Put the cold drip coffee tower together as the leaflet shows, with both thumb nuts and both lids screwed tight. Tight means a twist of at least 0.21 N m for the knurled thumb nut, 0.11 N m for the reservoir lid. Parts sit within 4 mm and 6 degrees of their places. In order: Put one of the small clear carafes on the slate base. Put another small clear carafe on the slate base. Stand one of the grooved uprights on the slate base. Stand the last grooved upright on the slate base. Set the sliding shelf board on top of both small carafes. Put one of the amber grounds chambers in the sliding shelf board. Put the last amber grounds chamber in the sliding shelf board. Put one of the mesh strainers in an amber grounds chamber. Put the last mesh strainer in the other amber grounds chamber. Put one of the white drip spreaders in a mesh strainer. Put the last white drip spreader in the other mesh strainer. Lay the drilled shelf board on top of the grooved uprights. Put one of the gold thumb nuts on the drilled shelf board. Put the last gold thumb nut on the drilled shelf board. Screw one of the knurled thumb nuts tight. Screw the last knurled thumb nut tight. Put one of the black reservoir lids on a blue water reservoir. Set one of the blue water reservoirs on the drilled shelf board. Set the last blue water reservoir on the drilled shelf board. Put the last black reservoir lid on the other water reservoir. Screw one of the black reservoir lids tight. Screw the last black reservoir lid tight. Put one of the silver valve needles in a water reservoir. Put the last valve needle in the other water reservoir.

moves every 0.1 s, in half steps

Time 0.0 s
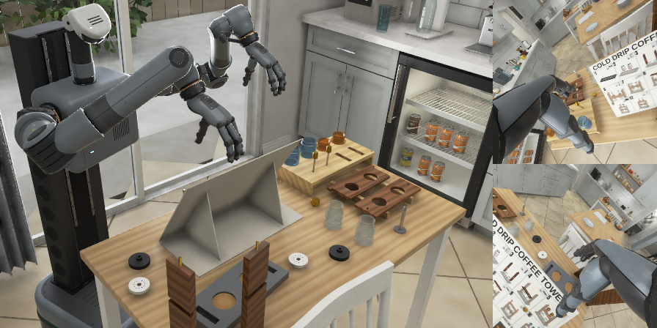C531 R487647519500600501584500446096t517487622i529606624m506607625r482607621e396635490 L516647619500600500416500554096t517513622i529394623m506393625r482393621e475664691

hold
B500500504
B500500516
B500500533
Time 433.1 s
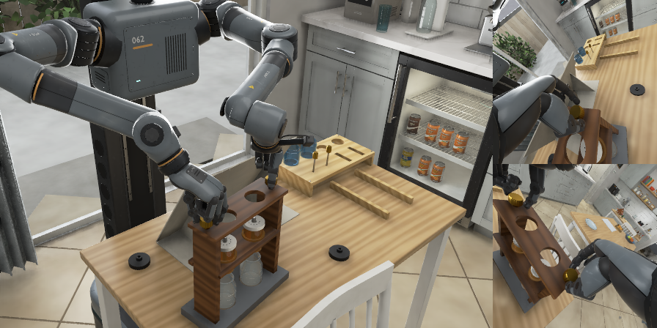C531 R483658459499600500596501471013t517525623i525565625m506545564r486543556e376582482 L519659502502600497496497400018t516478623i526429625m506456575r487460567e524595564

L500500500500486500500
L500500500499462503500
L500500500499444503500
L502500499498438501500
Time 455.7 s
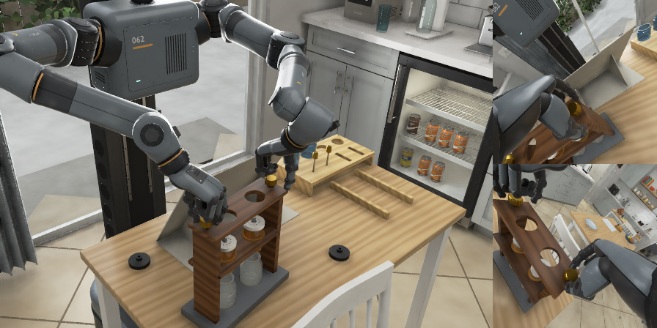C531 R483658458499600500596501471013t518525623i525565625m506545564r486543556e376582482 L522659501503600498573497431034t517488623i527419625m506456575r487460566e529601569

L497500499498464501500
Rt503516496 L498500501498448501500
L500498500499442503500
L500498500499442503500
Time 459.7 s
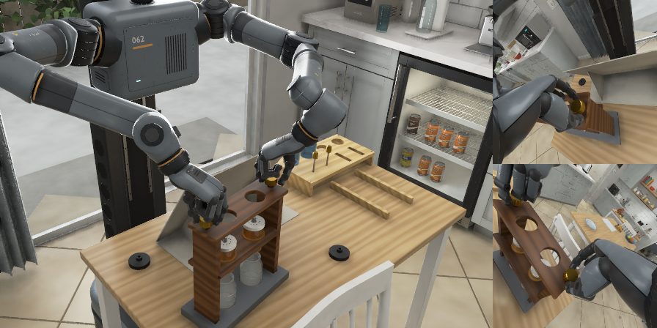C531 R483658458499600500596501471013t517525623i525565625m506545564r486543556e376582482 L522659501502600498599498489011t517466623i526421625m506456575r487460566e539605583

Lt499498500
Lt499498500
Lt500498500
Lt500498500
Lt500497500
Lt500500499i500503500
Lt501494498i499509499m500501498r500499498
Lm500500497r500500497
Lt501495498i500506499
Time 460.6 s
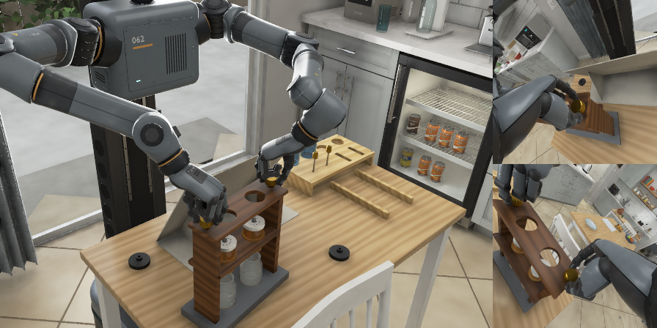C531 R483658458499600500596501471013t517525623i525565625m506545564r486543556e376582482 L522659501502600498599498489008t517464623i526423625m506456573r487460564e539605583

Li500507499m500500497r500500497
Lt501494498m500500497r500500497
Lm500500497r500500497
Lm500500497r500500497
Li499508499m500500497
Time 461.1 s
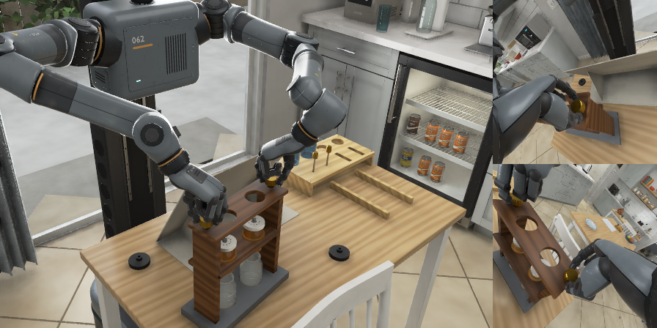C531 R483658458499600500596501471013t517525623i525565625m506545564r486543556e376582482 L522659501502600498599498489008t517464623i526423625m506456569r487460560e539605583

Lt501493498m500500497r500499498
Lm500500497r500499498
Lm500500497
Lt501492498i499509499r500499499
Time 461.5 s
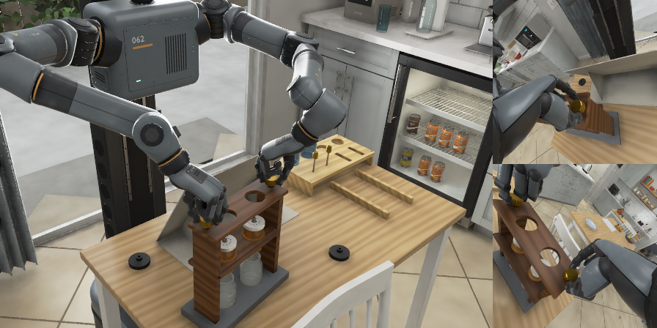C531 R483658458499600500596501471013t517525623i525565625m506545564r486543556e376582482 L522659501502600498599498489008t516464623i526423625m506456565r487459558e539605583

Lm500499498r500499499
Lr500499499
Li499510498r500499499
Lt501491497
Li499511498
Lt502490497
hold
hold
Lt502489496i499512498
hold
hold
Lt502489496i499513498
Lt502488496
hold
Li499514498
Lt502487496
hold
Li499515497
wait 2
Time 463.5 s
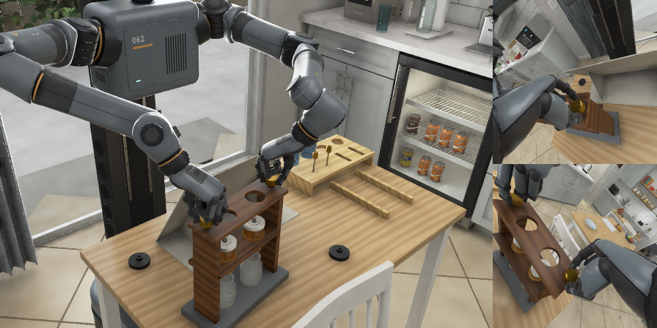C531 R483658458499600500596501471013t517525623i525565625m506545564r486543556e376582482 L522659501502600498599498489007t516463623i526424625m506455563r486457556e539605583

L500498500499516498500
L500498500499542498500
L500500500501560497500
L500500500503566497500
